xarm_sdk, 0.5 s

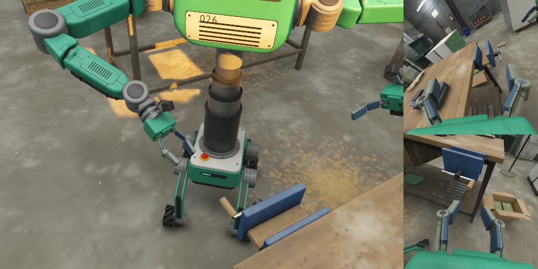R 532 -55 841, 53 75 -40, 80 -59 -6, 44. L 435 421 971, 82 -53 -21, -57 -74 -35, 116. Camera 1121 79 1463, -74 -11 -67, -18 98 4
right.set_servo_cartesian([532.2, -55.1, 841.1, -172.0, -66.3, 46.1])
right.set_gripper_position(325)
left.set_servo_cartesian([434.5, 421.5, 971.4, -120.9, -65.9, -94.1])
left.set_gripper_position(850)

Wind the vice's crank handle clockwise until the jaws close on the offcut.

right.set_servo_cartesian([578.8, 35.4, 789.0, -178.9, -65.0, 41.6])
left.set_servo_cartesian([434.4, 421.3, 971.7, -120.6, -65.9, -94.4])
